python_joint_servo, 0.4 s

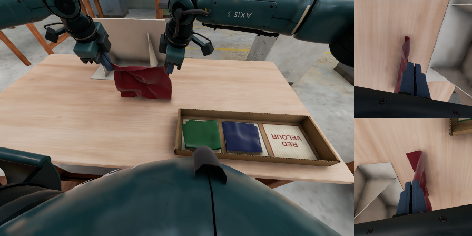R joints 105 3 -97 78 -87 68 159, 516 111 179, 30 27 -92, -94 -8 -33, 2. L joints 117 65 -108 107 89 -80 -44, 494 327 179, 32 3 -95, 94 8 32, 2. Torso joints 360. Base. Head 10 52. Camera 103 13 441, 61 11 -79, 17 -98 0
right.servo_j([1.840, 0.058, -1.687, 1.361, -1.513, 1.184, 2.778])
right.gripper.move(0.002)
left.servo_j([2.035, 1.129, -1.883, 1.862, 1.550, -1.391, -0.764])
left.gripper.move(0.002)
torso.move(0.360)
base.move(0.000, 0.000, 0.000)
head.move(0.175, 0.907)

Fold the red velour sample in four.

right.servo_j([1.822, 0.103, -1.749, 1.584, -1.625, 1.118, 2.976])
right.gripper.move(0.003)
left.servo_j([1.986, 1.249, -1.911, 2.058, 1.441, -1.343, -0.669])
left.gripper.move(0.003)
head.move(0.173, 0.907)
